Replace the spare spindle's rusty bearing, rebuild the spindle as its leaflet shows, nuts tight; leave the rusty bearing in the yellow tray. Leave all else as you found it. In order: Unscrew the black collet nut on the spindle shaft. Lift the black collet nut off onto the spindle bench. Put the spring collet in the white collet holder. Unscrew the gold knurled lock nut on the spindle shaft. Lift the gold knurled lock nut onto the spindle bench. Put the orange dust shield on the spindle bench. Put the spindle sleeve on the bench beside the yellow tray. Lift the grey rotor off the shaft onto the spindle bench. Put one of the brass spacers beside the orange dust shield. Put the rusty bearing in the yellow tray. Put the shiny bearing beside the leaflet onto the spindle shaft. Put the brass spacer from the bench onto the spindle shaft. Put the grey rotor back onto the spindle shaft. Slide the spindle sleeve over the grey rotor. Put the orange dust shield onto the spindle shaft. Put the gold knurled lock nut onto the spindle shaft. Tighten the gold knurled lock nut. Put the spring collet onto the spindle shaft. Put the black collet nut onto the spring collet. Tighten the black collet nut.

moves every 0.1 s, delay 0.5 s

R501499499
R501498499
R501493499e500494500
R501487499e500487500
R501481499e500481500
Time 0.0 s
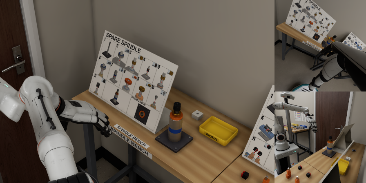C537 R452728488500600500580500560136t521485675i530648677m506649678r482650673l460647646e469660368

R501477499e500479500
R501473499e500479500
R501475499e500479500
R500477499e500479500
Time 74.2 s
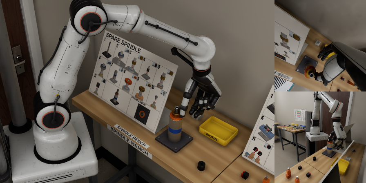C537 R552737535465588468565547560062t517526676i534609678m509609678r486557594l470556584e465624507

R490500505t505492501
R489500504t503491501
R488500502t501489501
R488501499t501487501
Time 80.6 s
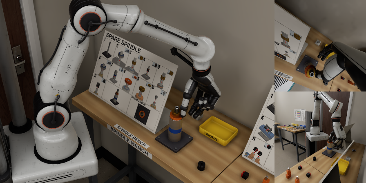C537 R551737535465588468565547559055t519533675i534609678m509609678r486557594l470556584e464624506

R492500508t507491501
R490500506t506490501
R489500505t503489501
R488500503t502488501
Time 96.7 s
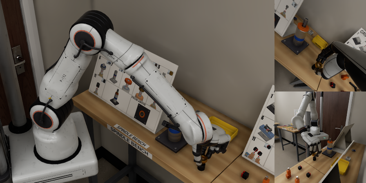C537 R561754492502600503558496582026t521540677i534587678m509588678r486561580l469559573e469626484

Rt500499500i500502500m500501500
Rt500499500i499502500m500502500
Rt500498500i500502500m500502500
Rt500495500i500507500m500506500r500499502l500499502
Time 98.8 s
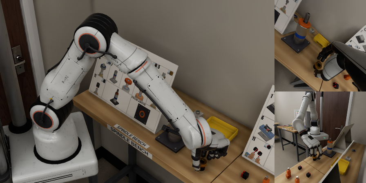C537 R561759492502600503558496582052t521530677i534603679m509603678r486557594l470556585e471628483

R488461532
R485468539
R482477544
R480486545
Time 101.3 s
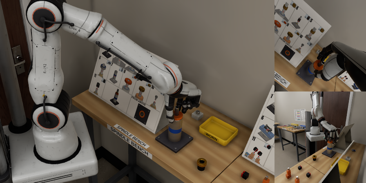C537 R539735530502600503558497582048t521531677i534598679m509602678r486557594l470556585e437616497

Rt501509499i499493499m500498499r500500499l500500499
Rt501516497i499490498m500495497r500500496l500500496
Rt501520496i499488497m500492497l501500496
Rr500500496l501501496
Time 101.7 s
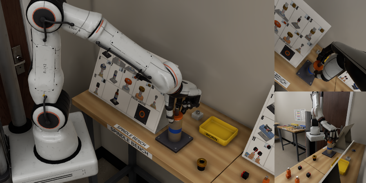C537 R539735530502600503558496582045t521529677i534594679m509596678r486557594l470556585e437616497

Rt502519496i498488497m500491497r500500496l501501496
Rr500500496
Rr500501496l500501497
Rr499501496l500501497
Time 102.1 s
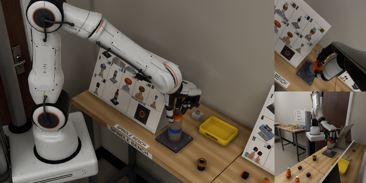C537 R539735530502600503558496582041t521531677i534593678m509595678r486557591l470556582e437616497

hold
Rr499501496l500501497
R500500499
hold
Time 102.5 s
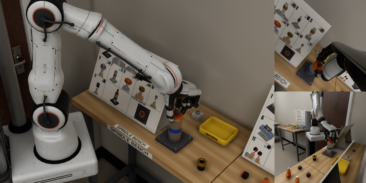C537 R539735530502600503558496582041t521532677i535593678m509595678r486557587l470557578e437616497

Rr500502499l500501499
hold
hold
R500488499r500502499
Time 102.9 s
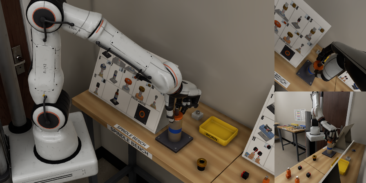C537 R539735530502600503558496582041t521532677i535593678m509595678r486558581l469558574e437616497

R500476499
R500466499
R501462498
R504466491
R510476482
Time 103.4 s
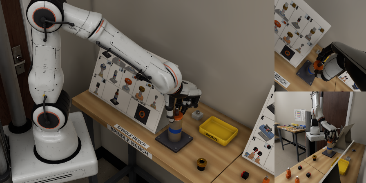C537 R539734530502600503558496582041t521532677i535593678m509595678r486561580l469559573e436616497

R517489469
R523500459
R524511456
R523519457
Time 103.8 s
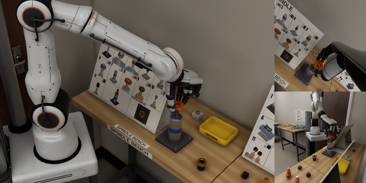C537 R540719529502600503558496582041t521531677i535593678m509595678r486561579l469559572e429616496

R522526459
R520532463
R516539469
R512543476
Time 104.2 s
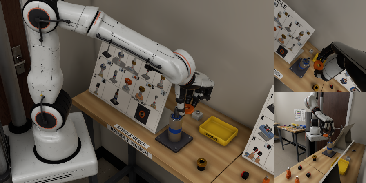C537 R548718516502600503557496582041t521531677i535592678m509595678r486561579l469559572e435616496

R508543484
R505540490
R502529495
R499518499
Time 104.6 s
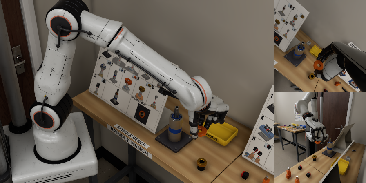C537 R559733497501600504557496582041t521531677i535592678m509595678r486561579l469559572e456620489

R498508500
hold
hold
hold
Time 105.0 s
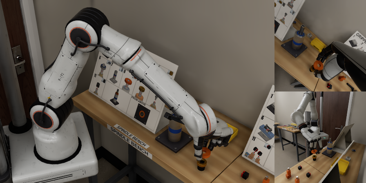C537 R562748492501600504557497582041t521531677i535592678m509595678r486561579l469559572e466625485

hold
R499499501
hold
R499499501
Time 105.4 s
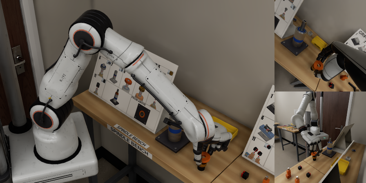C537 R562752492502600503558497582041t521531677i535592678m509595678r486561579l469559572e468626484

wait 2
R499504501
R499510501
R499512501t503519496
R499510501t502515497i498491498m499494498
R499506500t501505499i499497499m500498499
R499502500t500499500i500501500m500501500
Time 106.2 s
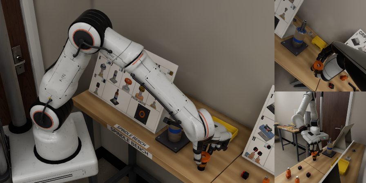C537 R562752492502600503558497582041t521531677i535592678m509595678r486561579l469559572e468626484

Rt500499500
Rt500499500i500502500m500502500
Rt500498500i500502500m500503500
Rt500495500i500507500m500507500r500499502l500499502
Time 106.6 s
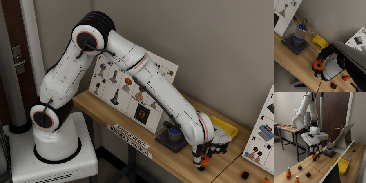C537 R561757493501600503558497582041t521531677i534593679m509595678r486561579l469559572e471627484

Rt500492500i500513500m500510500r500500505l500500504
Rt500496500r500499506l501497507
Rt501500500i499506499r500495507l502496506
Rt501503500r500496506l501498506
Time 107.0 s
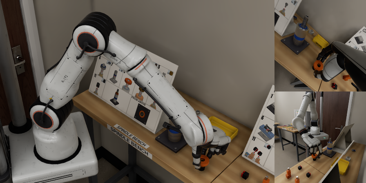C537 R561757493502600503558497582046t521529677i534595679m509597678r486561579l469559572e471627484

Rr500498506l501499504
Rt500501500r500501504
Rr500500503l500500502
hold
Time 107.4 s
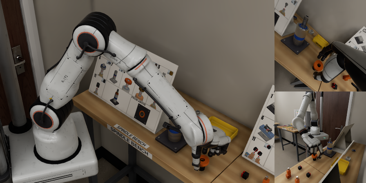C537 R561757493502600503558497582063t521523677i534608678m509607678r486559587l469556579e471627484

Rl500500501
hold
R499498500t500498500i500502500m500502500
R499492500
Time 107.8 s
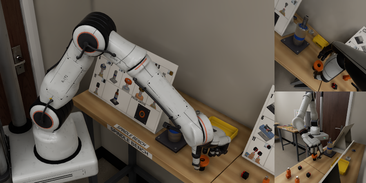C537 R561757493502600503558497582061t521525677i533608678m509607678r486557593l469555584e471627484

R499483501
R498471503
R497462508
R494460517
R490464526500500500500
R486471535
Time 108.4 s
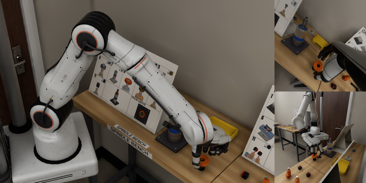C537 R561754493502600503558496582064t521524677i533609678m509609678r486557593l470555584e469626484

R483479540
R482488542
R481494542
R479500537
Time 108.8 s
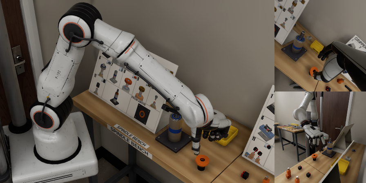C537 R559738500503600503558496582064t521523677i533610678m509609678r486557593l470555584e457621489

R477504532
R478506524
R481508516
R485511510
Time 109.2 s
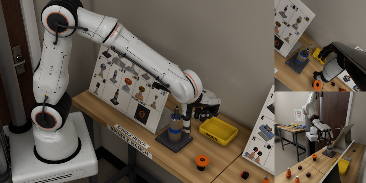C537 R551732517502600502558497582065t521523677i533610678m509609678r486557593l470555584e446617495

R489513507
R495512503
R498511501
R500506499
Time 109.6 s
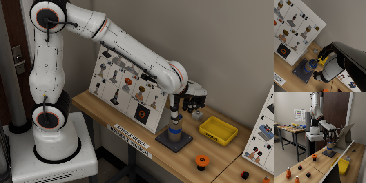C537 R542734528502600502558497581065t521523677i533610678m509609678r486557593l470555584e438616496

hold
hold
Rt500504500i500498500m500497500
Rt500506500i500496500m500495500
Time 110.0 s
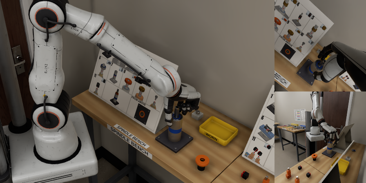C537 R539740530502600503558496582065t521523677i533610678m509609678r486557593l470555584e439616497

Ri500496500
Rt500505500i500496500m500495500
Rt500504500i500496500m500495500
Rt500499500i500496500m500495500
Ri500496500m500495500
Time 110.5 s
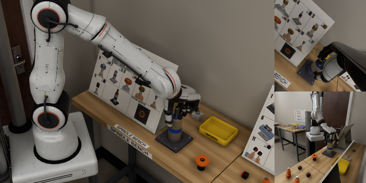C537 R539740530502600503558496582063t521524677i533609678m509609678r486557593l470555584e440617497

Ri500496500m500495500
Ri500496500m500495500
R499500500i500496500m499500500
Rt500501500i500496501m500501500
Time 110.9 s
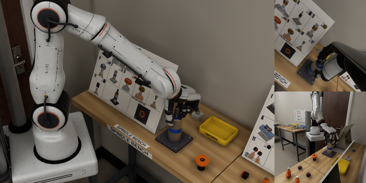C537 R539740530502600503558496582050t522530677i533603678m509601678r486557593l470555584e440617497

Ri500496501
Rt500506499i500499499m500497499
Rt501513498i499497498m500494498r500501497l501501497
Rt501519497i499494498m500491498r500500496l501501496
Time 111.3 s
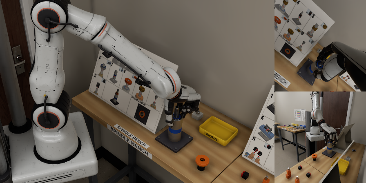C537 R539740530502600503558496582048t521528677i533598678m509596678r486557593l470555584e440617497

Ri499492498m500491497r500500496
Rt501518496i499491498m499490497r500500496l501501496
Rr500500496
Rr500501496l501501497
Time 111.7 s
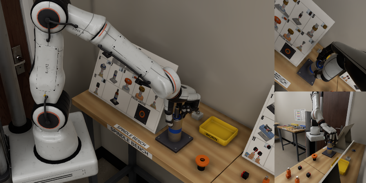C537 R539740530502600503558496582046t521529677i534596679m509597678r486557593l470555584e440617497

Rm500490497r499501496l500501497
hold
Rr499501496l500501497
hold
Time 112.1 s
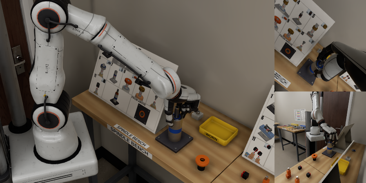C537 R539741530502600503558496582043t522532677i534596678m509596678r486557588l470557579e440617497

R500499499r500501497l500501497
hold
Rr500502499
hold
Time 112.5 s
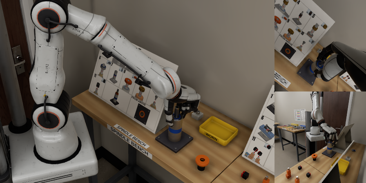C537 R539741530502600503558496582043t522532676i534596678m509596678r486558584l470558576e440617497

hold
R500489499t500517497r499502499
R500478499
R500466500
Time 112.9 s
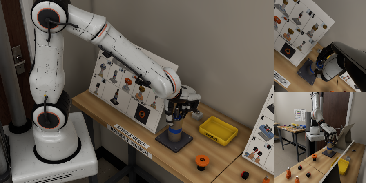C537 R539741530502600503558496582043t522532676i534596678m509596678r486560580l469559572e440617497

R500460500
R499454499
R499453499
R500452500
R500453500
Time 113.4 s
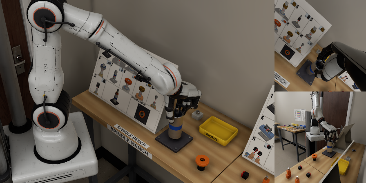C537 R539733530503600503558496582043t522531677i534596678m509596678r485561579l469559572e435616497

R500456500
R501460499
R508466496
R517474491
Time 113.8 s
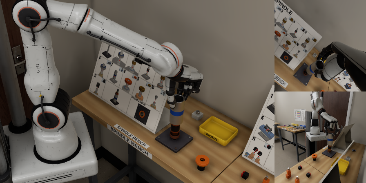C537 R539713530503600503558496582043t521531677i534596678m509595678r485561579l469559572e425616496

R529486485
R540496480
R545506477
R545513477
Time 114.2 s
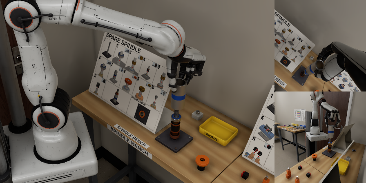C537 R540696530503600503558496582043t521531677i534596678m509595678r485561579l469559572e422616496

R542519478
R540524480
R536530481
R533534483
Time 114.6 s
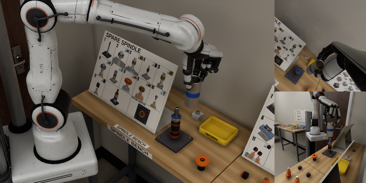C537 R554693523502600503557496582043t521531677i534596678m509595678r485561579l469559572e433616496

R529538485
R525541487
R519545490
R514546492
